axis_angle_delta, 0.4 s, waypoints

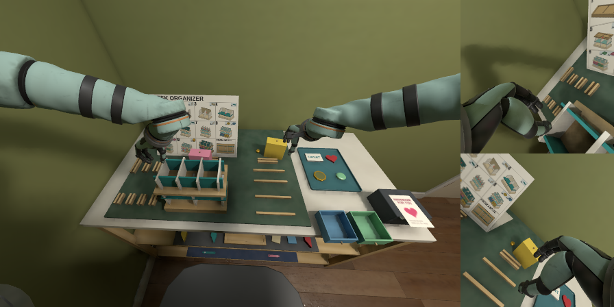R 527 -193 1020, 0 9 -100, 100 0 0, 50, tips 13 8 105, 18 70 106, 3 70 106. L 420 245 1052, 0 3 -100, -10 -99 -3, 25, tips 13 -20 104, 18 -58 105, 4 -58 105. Base. Camera 119 3 1414, 68 3 -73, 4 -100 0

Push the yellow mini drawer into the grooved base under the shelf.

right position: 0.4 0.0 -0.1; rotation: -0.03 0.11 -0.99 0.5; gripper: 5.1; thumb: 0.0 0.0 0.0; index: 0.0 0.0 0.0; middle: 0.0 0.0 0.0
left position: 0.5 -0.1 0.0; rotation: -0.14 0.19 -0.97 3.3; gripper: 2.7; thumb: 0.0 0.1 0.0; index: 0.0 -0.1 0.0; middle: 0.0 -0.1 0.0
base: 0.0 0.0 0.0
